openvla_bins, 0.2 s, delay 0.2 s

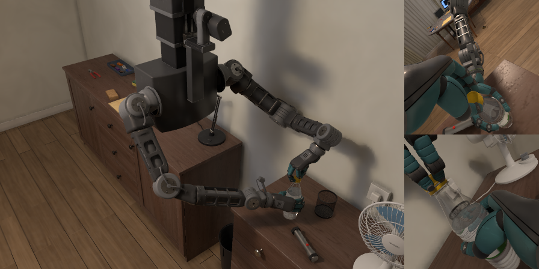R 403 266 1620, 63 -11 77, 74 38 -55, 37, tips 15 20 123, 21 71 124, 5 75 124, -13 80 121. L 390 177 1544, 0 83 56, 93 -20 31, 21, tips 18 -26 124, 25 -61 125, 9 -64 125, -10 -43 55. Base. Camera 2107, 0 -82 -57

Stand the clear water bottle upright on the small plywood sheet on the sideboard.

128 128 128 128 128 128 60 128 128 128 128 128 128 128 128 128 128 128 128 128 128 128 128 128 128 16 128 128 128 128 128 128 128 128 128 128 128 128 128 128 128
